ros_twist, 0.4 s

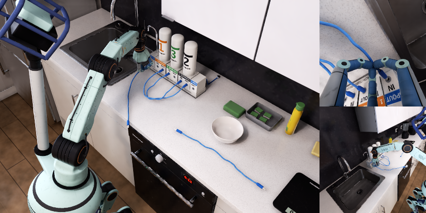R 551 329 959, 15 2 -99, 84 53 14, 3, tips 0 -9 133, 10 4 134, -8 3 133. Base. Camera -201 -886 2080, 41 58 -71, 81 -58 0

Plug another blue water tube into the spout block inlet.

twist: {linear: {x: 0.006, y: 0.004, z: 0.000}, angular: {x: 0.00, y: 0.00, z: 0.00}}
gripper: {position: 0.000}
thumb: {thumb_x: 0.000, thumb_y: 0.000, thumb_z: 0.000}
index: {index_x: 0.000, index_y: 0.000, index_z: 0.000}
middle: {middle_x: 0.000, middle_y: 0.000, middle_z: 0.000}
cmd_vel: {linear: {x: 0.000, y: 0.000}, angular: {z: 0.000}}
